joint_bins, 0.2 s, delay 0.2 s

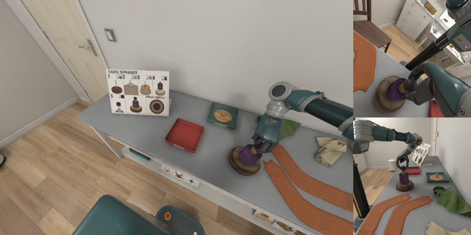R joints 96 36 -106 78 121 -107 -140, 499 -183 177, 0 0 -100, -100 -2 0, 30, tips 14 23 124, 23 68 125, 6 69 125, -10 43 56, -22 42 51. Torso joints 691. Base. Camera 126 31 630, 60 29 -75, 43 -90 0

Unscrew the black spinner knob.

127 129 129 127 131 130 134 96 128 125 128 128 131 128 128 130 128 128 128 128 128 128 128 128 128 128 128
